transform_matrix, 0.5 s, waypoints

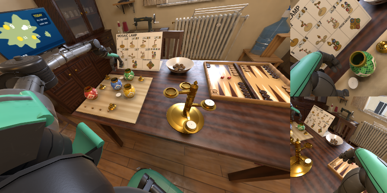R 512 -228 347, -10 37 -92, 73 66 19, 96, tips 15 -12 123, 21 106 124, 4 106 125, -13 107 122, -28 104 102. L 555 634 122, -1 0 -100, -100 -8 1, 50, tips 15 -14 125, 24 -79 126, 6 -79 125, -10 -40 66, -21 -39 59. Base. Head 35 37. Camera 154 51 475, 52 46 -72, 57 -81 -11
right matrix: -0.674 0.732 -0.097 0.512 0.658 0.655 0.371 -0.228 0.335 0.186 -0.924 0.347; gripper: 0.096; thumb: 0.015 -0.012 0.123; index: 0.021 0.106 0.124; middle: 0.004 0.106 0.125; ring: -0.013 0.107 0.122; little: -0.028 0.104 0.102
left matrix: 0.082 -0.997 -0.008 0.555 -0.997 -0.082 -0.003 0.634 0.002 0.009 -1.000 0.122; gripper: 0.050; thumb: 0.015 -0.014 0.125; index: 0.024 -0.079 0.126; middle: 0.006 -0.079 0.125; ring: -0.010 -0.040 0.066; little: -0.021 -0.039 0.059
base: 0.000 0.000 0.000
head: 0.619 0.647

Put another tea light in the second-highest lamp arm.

right matrix: -0.674 0.732 -0.098 0.512 0.658 0.655 0.371 -0.229 0.336 0.186 -0.923 0.346
left matrix: 0.099 -0.995 -0.001 0.563 -0.995 -0.099 0.002 0.640 -0.002 0.001 -1.000 0.032; index: 0.024 -0.079 0.125
